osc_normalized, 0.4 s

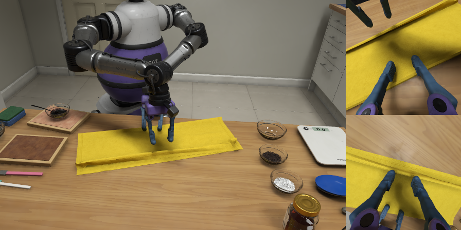R 669 -349 821, 19 -9 -98, -43 -90 0, 40. L 539 -290 770, 62 -53 -59, -65 -76 0, 40. Camera 1231 -802 1356, -64 56 -53, 65 76 2

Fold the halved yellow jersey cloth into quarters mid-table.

[0.132, -0.058, -0.212, 0.000, 0.000, 0.000, 0.20, 0.000, -0.001, 0.000, 0.000, 0.000, 0.000, 0.21]
